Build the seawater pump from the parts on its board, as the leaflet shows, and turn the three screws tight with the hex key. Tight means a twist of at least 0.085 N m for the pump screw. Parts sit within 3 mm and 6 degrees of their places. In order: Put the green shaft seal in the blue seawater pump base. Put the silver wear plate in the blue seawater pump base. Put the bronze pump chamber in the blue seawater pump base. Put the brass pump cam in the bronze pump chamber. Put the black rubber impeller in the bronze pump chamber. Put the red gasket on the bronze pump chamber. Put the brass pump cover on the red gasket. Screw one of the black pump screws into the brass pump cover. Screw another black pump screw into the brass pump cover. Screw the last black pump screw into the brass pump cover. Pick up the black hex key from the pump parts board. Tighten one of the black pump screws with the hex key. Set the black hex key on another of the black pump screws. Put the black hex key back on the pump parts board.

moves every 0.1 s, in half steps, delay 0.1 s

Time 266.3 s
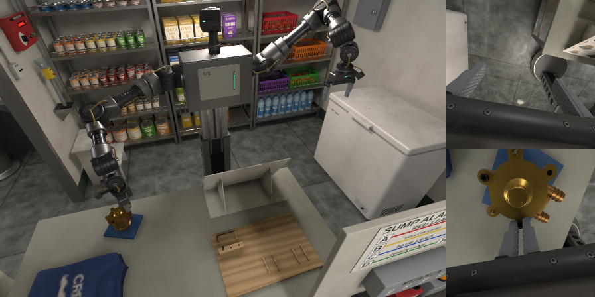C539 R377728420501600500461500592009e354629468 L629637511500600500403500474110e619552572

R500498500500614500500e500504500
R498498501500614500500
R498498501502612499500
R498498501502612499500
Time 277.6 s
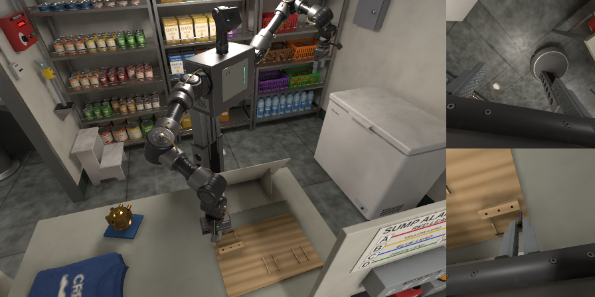C539 R484719377500600500404500471009e439623408 L637637604500600500437500422110e593552648

R478484494500462500500
R478484494500460500500
R478484494500460500500
R478482494500462500500
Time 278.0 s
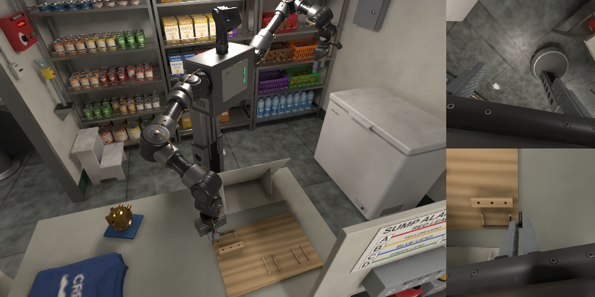C539 R479715376500600499418500443009e434620409 L637637604500600500437500422110e593552648

R478482494500462500500
R478484494501462502500
R478484494501462502500
R478484494500460500500
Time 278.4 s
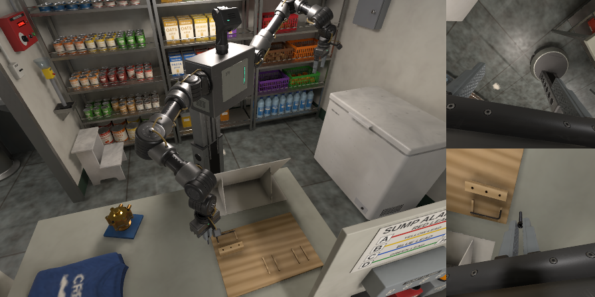C539 R474711374499600500436499424009e431618409 L637637604500600500437500422110e593552648

R478484494500462500500
R478484494500464500500
R481486495500470500500
R485490496500474500500
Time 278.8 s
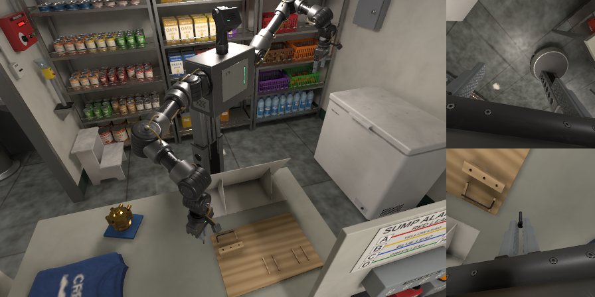C539 R470709373500600499456499410009e428616410 L637637604500600500437500422110e593552648

R490492498500482500500
R495494498500488500500
hold
hold
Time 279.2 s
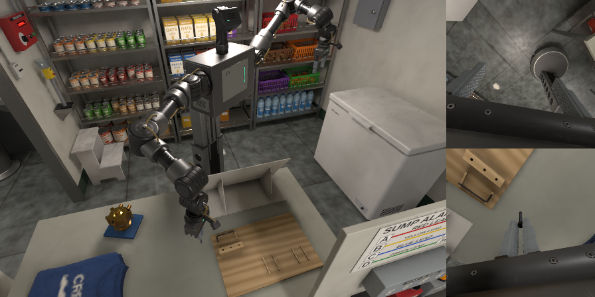C539 R469707373500600499465499406009e427616410 L637637604500600500437500422110e593552648

R498500501
hold
hold
B500500497
B499500488
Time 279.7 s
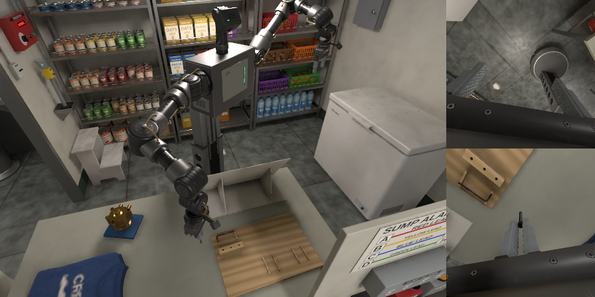C539 R468707373500600499465499406009e426616411 L637637604500600500437500423110e593552647

B498500475
R496500500 L499498498 B497500461
L496498495 B497500449
L496498495 B496500439
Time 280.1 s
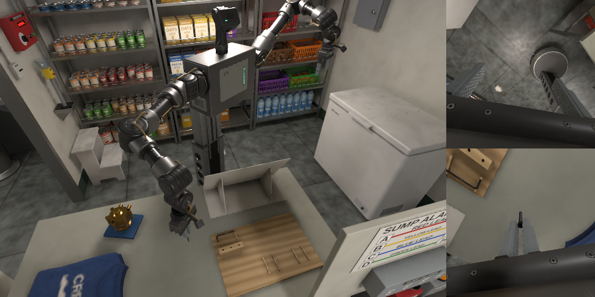C539 R452707376499600499457499410009e416616415 L640637592500600500430500428110e598552641

R497502497 B496500432
R498500501 B495500426
L500500500 B495500423
R499498503 B495500424
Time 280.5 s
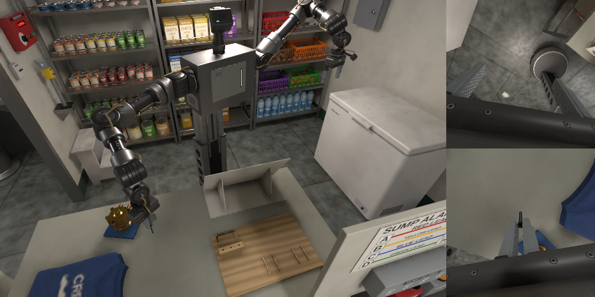C539 R406707390500600500437500422009e379616439 L640637555500600500416500446110e613552610

B495500427
B495500430
B496500437
L503500501 B496500447
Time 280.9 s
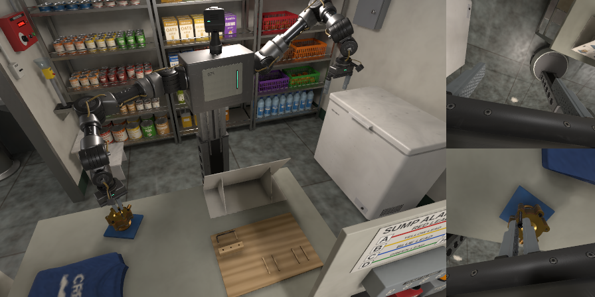C539 R371707411500600500422500437009e354616465 L633637524500600500406500465110e618552583

R504498498 B497500459
L503502503 B498500470
R504498498 B499500484
R506500498 L503502503
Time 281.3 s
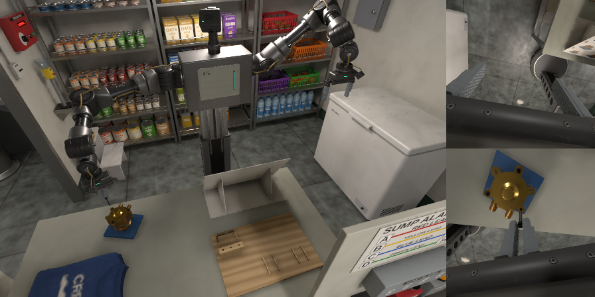C539 R357707422500600500417500444009e346616476 L629637511500600500403500474110e619552572

L503500503
hold
hold
hold
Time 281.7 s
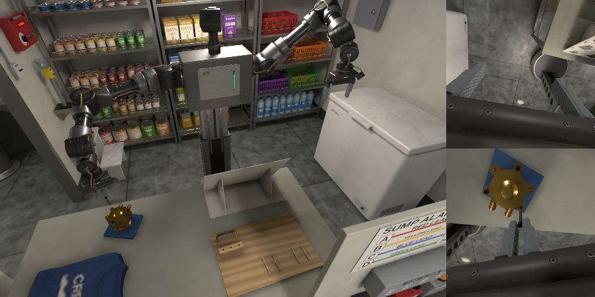C539 R357707422499600500417499444009e345616477 L629637511500600500403500474110e619552572

hold
hold
hold
hold
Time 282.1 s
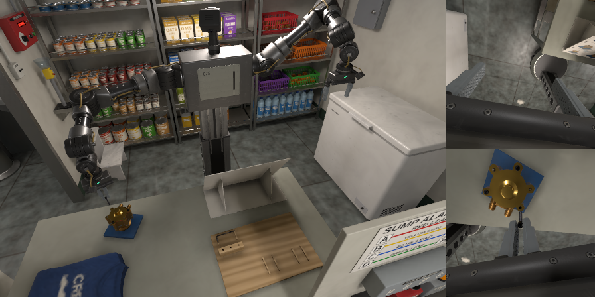C539 R357707422500600500417499444009e345616477 L629637511500600500403500474110e619552572

R500506500
R500514500
R500520500
R500522500
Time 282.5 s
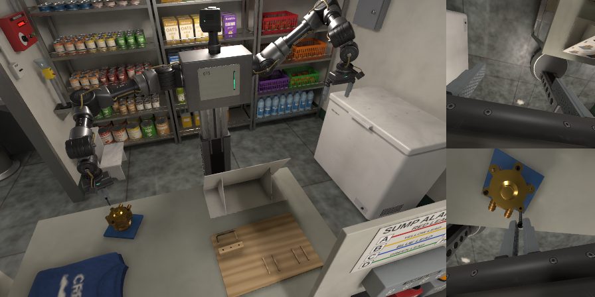C539 R357709422500600500417499444009e345616477 L629637511500600500403500474110e619552572

R501522502
R500516500
R500508500
hold
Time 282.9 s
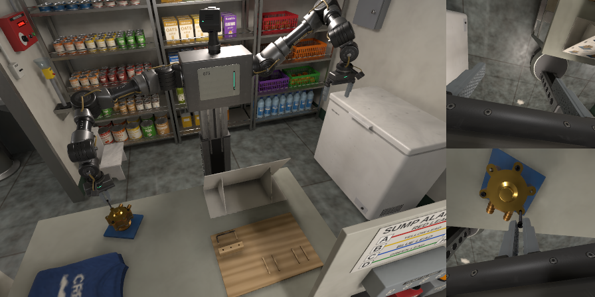C539 R357713422500600500417499444009e346618476 L629637511500600500403500474110e619552572

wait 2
R500502500
R501504502
R501506502502500499500
R499508503
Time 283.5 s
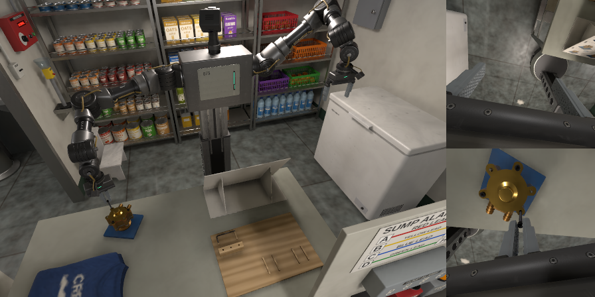C539 R357714422500600500417499444009e346618476 L629637511500600500403500474110e619552572

R500510500
R500512500
R500512500
R501512502
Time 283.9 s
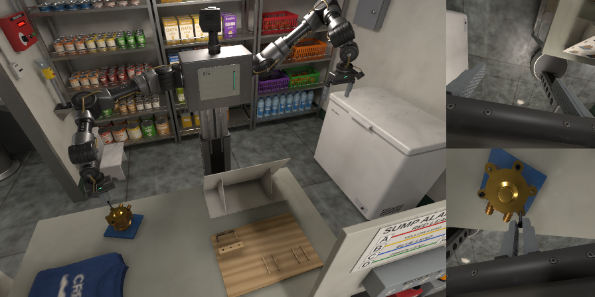C539 R357716422500600500417500444009e347619475 L629637511500600500403500474110e619552572

R500512500
R500512500
R500510500
R500510500
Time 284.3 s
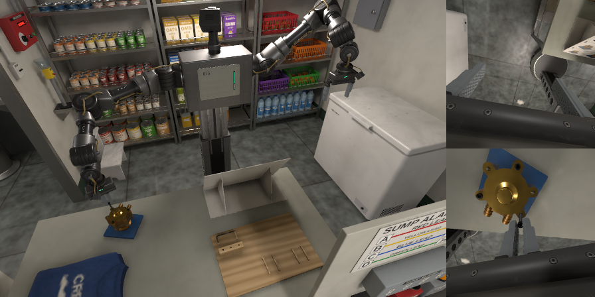C539 R357718422500600501417500444009e347620475 L629637511500600500403500474110e619552572

R498512501
R498512501
R500512500
R502512499
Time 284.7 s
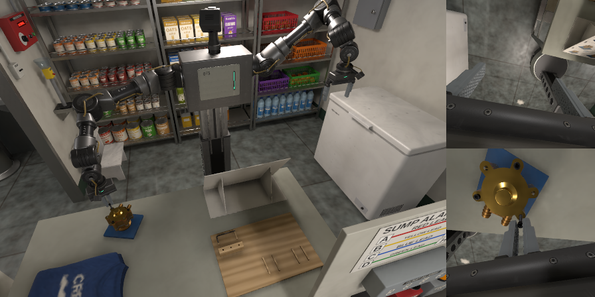C539 R357721422500600501417500444009e348621474 L629637511500600500403500474110e619552572

R501512502
R500510500
R500510500
R500512500
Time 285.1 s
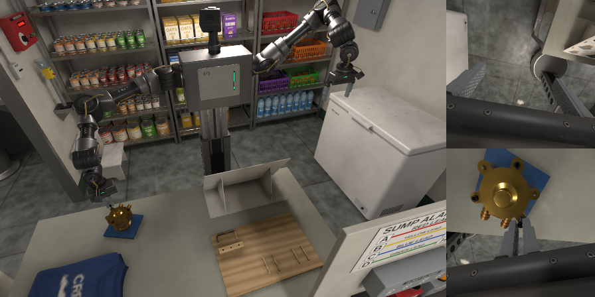C539 R357723422500600501417500444009e348622474 L629637511500600500403500474110e619552572

R500512500
R500510500
R500510500
R500512500
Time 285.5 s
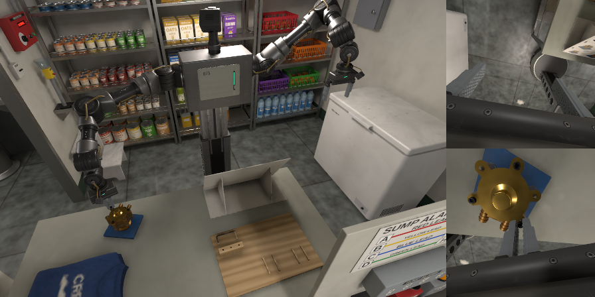C539 R357725422500600501417500444009e349623473 L629637511500600500403500474110e619552572

R500512500
R500510500
R500500500
hold
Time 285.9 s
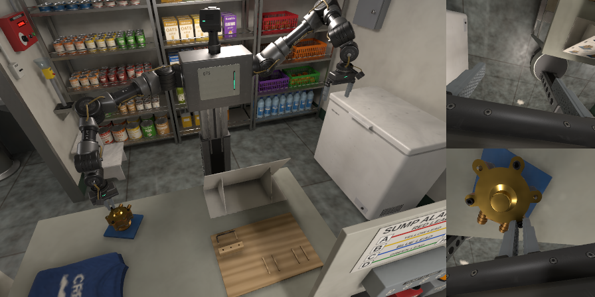C539 R357727422500600500417500444009e349624473 L629637511500600500403500474110e619552572

hold
hold
hold
hold
R500500500500500500506
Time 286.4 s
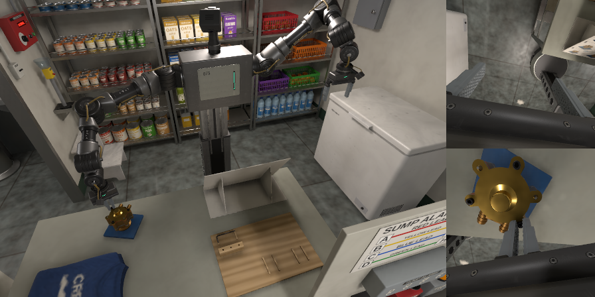C539 R357727422500600500417500444009e349624473 L629637511500600500403500474110e619552572

hold
R500500500500514500500
R500500500500552500500
R500500500500590500500
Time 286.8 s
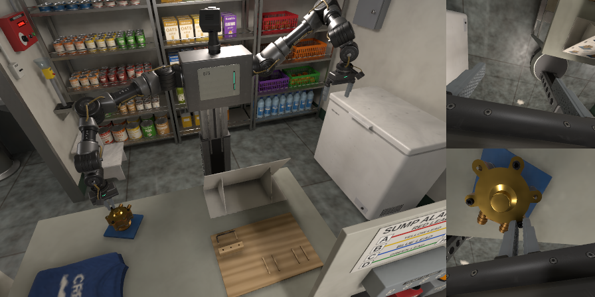C539 R357727422500600501415500447009e349624473 L629637511500600500403500474110e619552572

R500500500500608500500
R500500500500612500500
R500500500498612501500
R500498500498612501500
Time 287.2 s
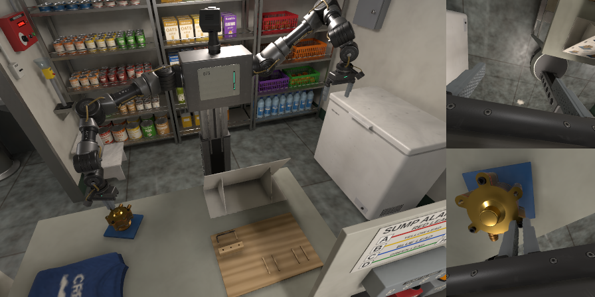C539 R357727422500600501402500521009e348627474 L629637511500600500403500474110e619552572

R500498500500614500500
R498500501502614499500
R498500501500612500500e500502500
R500500500501614502500
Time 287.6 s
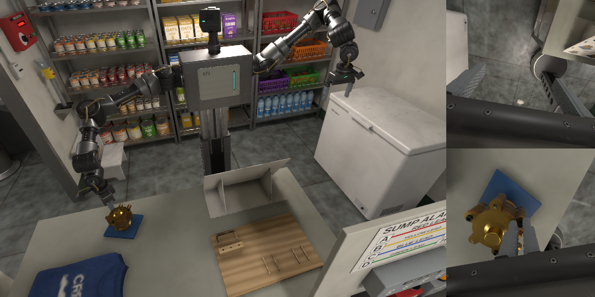C539 R357727422501600500446500584009e348628475 L629637511500600500403500474110e619552572

R500500500500614500500
R500500500500614500500
R500498500500614500500
R500498500500612500500
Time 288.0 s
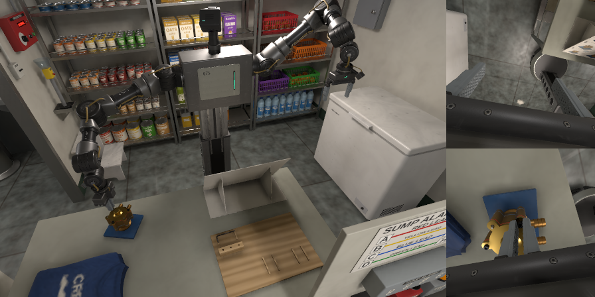C539 R357727422500600500521500598009e348630476 L629637511500600500403500474110e619552572

R500498500500614500500
R500498500500614500500
R500498500500614500500
R500498500500614500500e500502500
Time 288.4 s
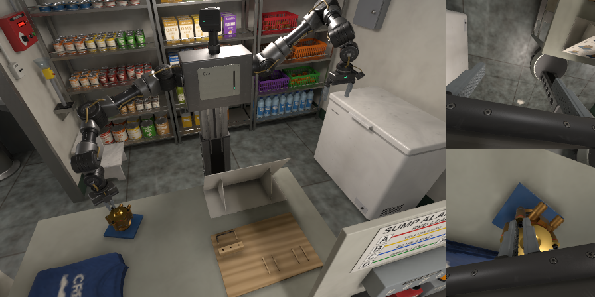C539 R357727422500600500584500554009e348632477 L629637511500600500403500474110e619552572

R500498500500612500500
R500498500500612500500
R500498500500614500500
R500498500500614500500
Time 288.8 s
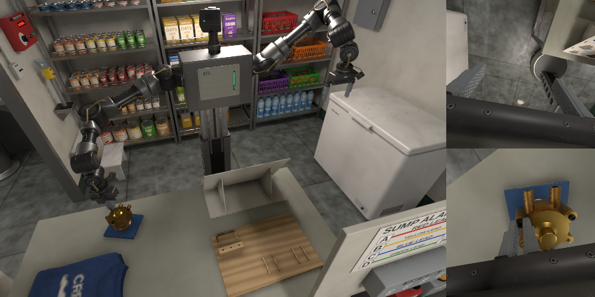C539 R357727422500600500599500489009e348633477 L629637511500600500403500474110e619552572

R500498500500612500500
R500500500500600500515
R500502500500562500507
R500504500498510501500
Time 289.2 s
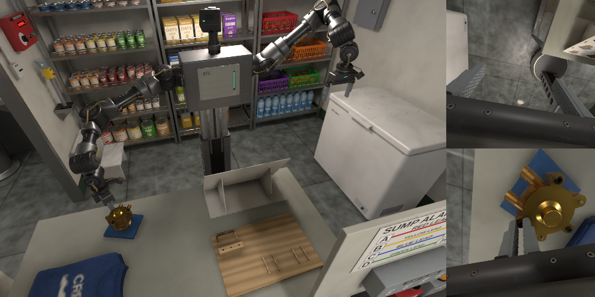C539 R357727422500600501564500423011e348635477 L629637511500600500403500474110e619552572

R500504500497448499500
R499502503499404498500e497484497
R499500503500384500500
R500498500500380500500
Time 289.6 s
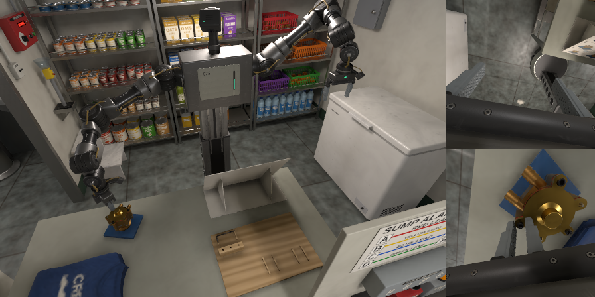C539 R357727423501600500586499448016e348633477 L629637511500600500403500474110e619552572

R500498500500378500500
R500498500500380500500
R500500500498380501500
R500500500498380501500
